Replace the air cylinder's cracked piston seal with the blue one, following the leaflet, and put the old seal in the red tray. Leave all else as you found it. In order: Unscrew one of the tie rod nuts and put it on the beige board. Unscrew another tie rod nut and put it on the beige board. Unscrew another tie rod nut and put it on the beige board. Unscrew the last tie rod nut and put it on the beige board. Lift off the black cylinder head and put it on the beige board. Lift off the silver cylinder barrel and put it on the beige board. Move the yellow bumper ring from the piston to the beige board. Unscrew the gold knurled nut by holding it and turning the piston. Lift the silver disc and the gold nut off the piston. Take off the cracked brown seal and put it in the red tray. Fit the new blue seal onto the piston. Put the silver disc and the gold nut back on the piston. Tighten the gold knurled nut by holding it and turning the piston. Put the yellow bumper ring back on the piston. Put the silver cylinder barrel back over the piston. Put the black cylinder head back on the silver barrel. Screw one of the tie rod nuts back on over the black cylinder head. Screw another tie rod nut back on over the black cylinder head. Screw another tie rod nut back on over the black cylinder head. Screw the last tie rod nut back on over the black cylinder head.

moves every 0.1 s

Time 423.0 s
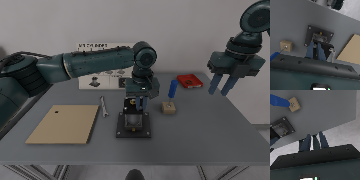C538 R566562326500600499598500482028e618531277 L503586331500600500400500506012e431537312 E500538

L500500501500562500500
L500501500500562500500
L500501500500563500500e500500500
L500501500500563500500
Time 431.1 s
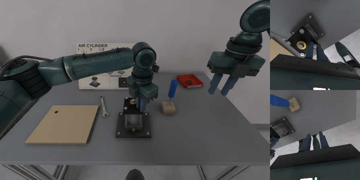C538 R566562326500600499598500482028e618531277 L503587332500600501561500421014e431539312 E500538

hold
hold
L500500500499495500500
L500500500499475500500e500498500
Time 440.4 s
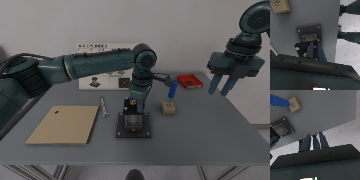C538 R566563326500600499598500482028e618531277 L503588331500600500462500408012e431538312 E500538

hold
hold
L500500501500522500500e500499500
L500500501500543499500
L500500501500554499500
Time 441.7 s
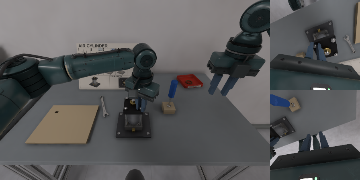C538 R566562326500600500598500482028e618531277 L503587331500600500422500563012e431538312 E500538

L501501500500555500500e500500500
L501501500500556499500
L500501500500556500500
L500501500500555500500
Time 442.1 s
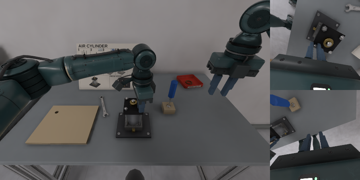C538 R566563326500600499598500482028e618531277 L503588332500600500490500599012e431539312 E500538

L500500500500555500500e500500500
L500500500500555500500
L500500499500555500500
L500500499500555500500e500500500
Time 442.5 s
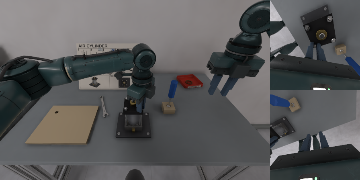C538 R566563326500600499598500482028e618531277 L503588332500600500563500577012e431540312 E500538

L500500499500553500500
L500500499500541500500
L500500499500529500500
L500500500500522500500
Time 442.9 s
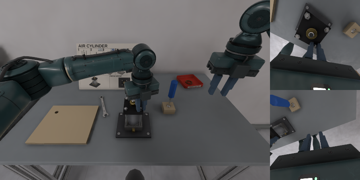C538 R566563326500600499598500482028e618531277 L503588332500600500596500528012e431540311 E500538

L500500500500521500500
L500500500500520500500e501496500
L500500500500521500500
L500500499500521500500
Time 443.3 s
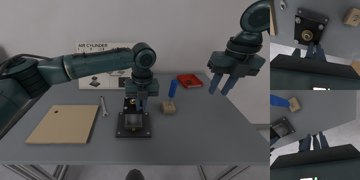C538 R566562326500600499598500482028e617531277 L503587332500600500600500499012e431538312 E500538

L501501499500520500500
L501501499500515500500
L501501499500511500500
L500500500500497500500
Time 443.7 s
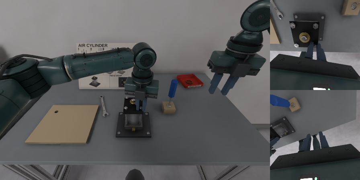C538 R566562326500600500598500482028e618531277 L503587332500600500597500478012e431538312 E500538

hold
hold
hold
hold
L500500500500499500514
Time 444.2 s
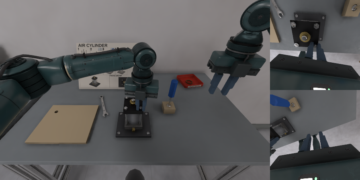C538 R566562326500600499598500482028e618531277 L503587332500600500598500482012e431539312 E500538

L500500500500499500512
hold
hold
L500496500
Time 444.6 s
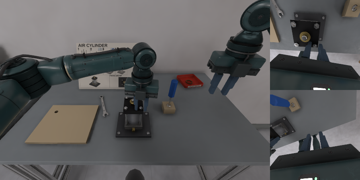C538 R566562326500600499598500482028e617531277 L503587332500600500599500483024e431539312 E500538

L500485501
L498474501500499500507
L493468500500495500500
L483468498500488500511
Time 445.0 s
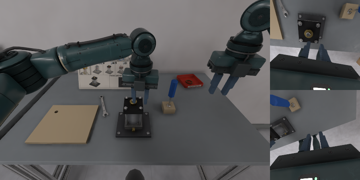C538 R566562326500600499598500482028e617531277 L501576332500600500599500488035e430534311 E500538

L467475494500478500500e469486493
L454480492500470500507e457488489
L448484491500465500500
L447485491499463500508
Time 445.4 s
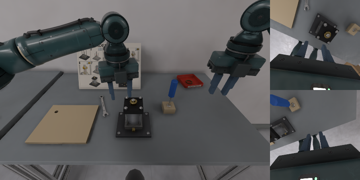C538 R566562326500600499598500482028e618531277 L483568329500600501595499531050e415530307 E500538

L447485491499463500500e452486476
L448485492500465500504e454482472
L455488494500471500500e464487475
L466491496499478500500
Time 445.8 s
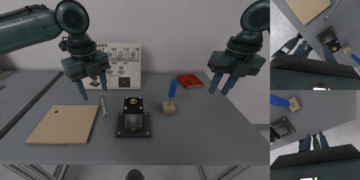C538 R566562326500600500598500482028e618531277 L463562326501600501572499570058e397525297 E500538

L478495498499486501500
L487496498499492501500
hold
L499500500500499500504
